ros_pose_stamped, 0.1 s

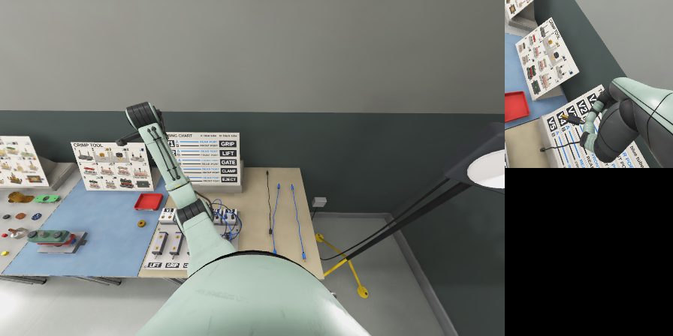R 658 390 390, 4 -7 -100, 83 56 0, 0, tips 23 46 129, 25 61 131, 8 54 76, -14 52 67. Base. Head 0 49. Camera 108 0 903, 66 0 -75, 0 -100 0
pose: {position: {x: 0.6575, y: 0.3899, z: 0.3902}, orientation: {x: 0.469, y: 0.882, z: -0.021, w: 0.036}}
gripper: {position: 0.0000}
thumb: {thumb_x: 0.0228, thumb_y: 0.0464, thumb_z: 0.1295}
index: {index_x: 0.0253, index_y: 0.0611, index_z: 0.1308}
middle: {middle_x: 0.0084, middle_y: 0.0541, middle_z: 0.0756}
ring: {ring_x: -0.0136, ring_y: 0.0521, ring_z: 0.0668}
base: {forward: 0.0000, left: 0.0000, turn_left: 0.000}
head: {pan: 0.001, tilt: 0.851}

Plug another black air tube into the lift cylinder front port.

pose: {position: {x: 0.6576, y: 0.3911, z: 0.3900}, orientation: {x: 0.468, y: 0.883, z: -0.020, w: 0.036}}
gripper: {position: 0.0006}
thumb: {thumb_x: 0.0238, thumb_y: 0.0584, thumb_z: 0.1225}
index: {index_x: 0.0273, index_y: 0.0501, index_z: 0.1238}
middle: {middle_x: 0.0084, middle_y: 0.0549, middle_z: 0.0737}
ring: {ring_x: -0.0136, ring_y: 0.0531, ring_z: 0.0658}
base: {forward: -0.0001, left: 0.0000, turn_left: 0.000}
